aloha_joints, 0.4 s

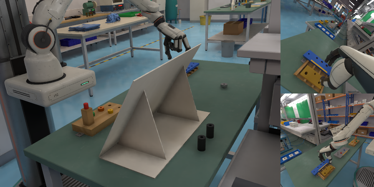R joints -72 37 88 -64 56 81, 382 612 94, 2 0 -100, 99 13 2, 61, tips 21 27 176, 34 113 178, 9 106 178, -14 57 93, -30 55 84. Torso joints 505. Base. Camera 1080 -645 465, -57 73 -37, 81 59 -7
[-1.254, 0.637, 1.544, -1.112, 0.977, 1.417, 0.45, 0.021, 0.027, 0.176, 0.034, 0.113, 0.178, 0.009, 0.106, 0.178, -0.014, 0.057, 0.093, -0.030, 0.055, 0.084, 0.505, 0.000, 0.000, 0.000]

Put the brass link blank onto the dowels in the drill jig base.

[-1.335, 0.743, 1.477, -1.201, 1.086, 1.566, 0.43, 0.021, 0.027, 0.176, 0.034, 0.106, 0.178, 0.009, 0.106, 0.177, -0.014, 0.058, 0.094, -0.030, 0.055, 0.085, 0.505, 0.000, 0.000, 0.000]
